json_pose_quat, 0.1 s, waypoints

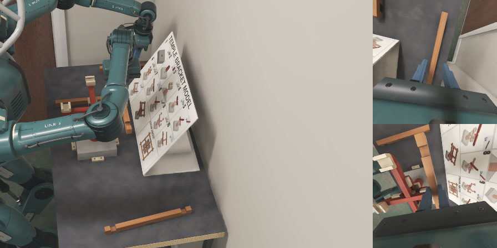R 442 27 1048, 0 0 -100, 100 -1 0, 15. L 550 363 905, -21 1 -98, 3 100 0, 38. Base. Camera 233 -1152 2200, 24 64 -73, 96 -24 11
{"right": {"position": [0.442, 0.027, 1.048], "rotation": [0.000, -0.711, -0.704, 0.001], "gripper": 0.015}, "left": {"position": [0.550, 0.363, 0.905], "rotation": [0.107, -0.016, -0.994, -0.001], "gripper": 0.038}, "base": [0.000, 0.000, 0.000]}

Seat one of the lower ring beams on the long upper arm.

{"right": {"position": [0.442, 0.027, 1.045], "rotation": [-0.001, -0.710, -0.704, 0.000], "gripper": 0.009}, "left": {"rotation": [0.106, -0.020, -0.994, -0.005]}, "base": [0.001, 0.000, 0.000]}
